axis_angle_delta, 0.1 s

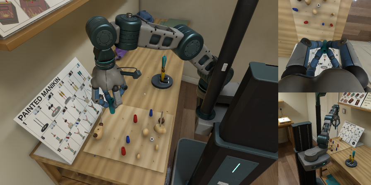R -259 531 288, 0 0 -100, -78 62 0, 22, tips 0 -21 157, 21 0 157, 0 20 157, -20 0 157. Base. Camera -670 307 758, 70 20 -68, 28 -96 0

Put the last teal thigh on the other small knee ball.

position: 4.9 -1.2 1.0; rotation: -0.13 0.14 0.98 0.5; gripper: 0.8; thumb: 0.0 0.7 -0.3; index: -1.1 0.0 -0.5; middle: 0.0 -1.3 -0.6; ring: 1.2 0.0 -0.5
